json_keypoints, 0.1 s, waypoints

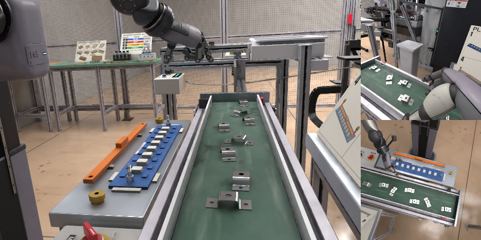R 505 -26 1085, -7 65 -76, 100 8 -2, 60, tips 13 -11 103, 13 88 104, 6 37 62, -8 34 56. Base. Camera 597 -723 1138, -16 95 -26, 99 15 -5
{"arm": {"points": [513.2, -103.9, 1176.1, 464.8, -29.5, 1085.9, 544.7, -22.7, 1084.3], "thumb": [12.7, -10.6, 103.2], "index": [13.0, 87.6, 104.3], "middle": [5.6, 36.7, 62.5], "ring": [-8.3, 33.9, 55.6]}, "base": [0.0, 0.0, 0.000]}

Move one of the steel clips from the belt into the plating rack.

{"arm": {"points": [483.8, -125.6, 1127.2, 442.9, -63.2, 1025.1, 522.7, -61.4, 1025.4], "thumb": [12.5, -10.3, 103.3], "index": [13.6, 89.0, 104.3], "middle": [4.7, 36.3, 63.4], "ring": [-8.1, 33.3, 56.0]}, "base": [0.7, 0.8, 0.000]}
